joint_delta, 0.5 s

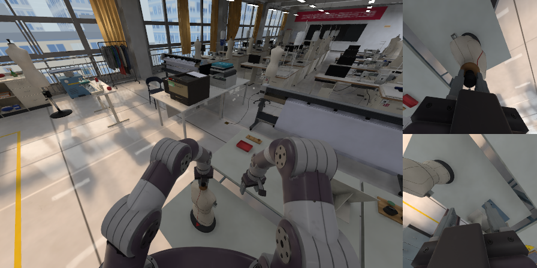R joints 8 13 32 103 0 33 -20, 405 -235 521, 0 0 -100, 22 -98 0, 68. L joints -25 33 23 85 0 39 -149, 456 2 493, 0 0 -100, -10 99 0, 28. Torso joints 987. Base. Camera 30 1 1176, 79 2 -61, 3 -100 0

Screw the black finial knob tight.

L500500500500500501495515 B500500500
